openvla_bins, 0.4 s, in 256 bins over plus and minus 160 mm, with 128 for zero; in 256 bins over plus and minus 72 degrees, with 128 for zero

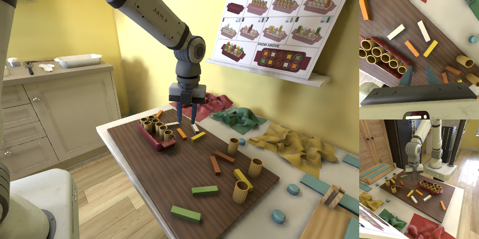R 23 0 568, -2 86 51, 98 11 -14, 35. Camera 404, 1 -86 -51

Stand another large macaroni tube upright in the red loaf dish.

207 143 108 128 128 128 81
